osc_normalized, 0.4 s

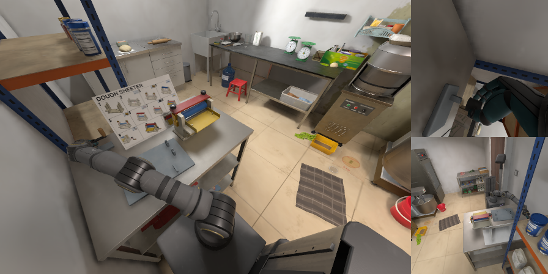R 741 210 70, 57 -56 -60, 72 69 3, 18, tips 13 23 104, 19 53 105, 3 54 105. Base. Head -43 47. Camera -1 105 611, 50 -47 -73, -69 -73 0

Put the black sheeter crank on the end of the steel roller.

[-0.224, -0.011, 0.152, 0.028, 0.003, 0.000, 0.92, -0.001, -0.016, 0.010, -0.003, 0.014, 0.006, 0.004, 0.007, -0.001, 0.000, 0.000, 0.000, 0.000, 0.000]
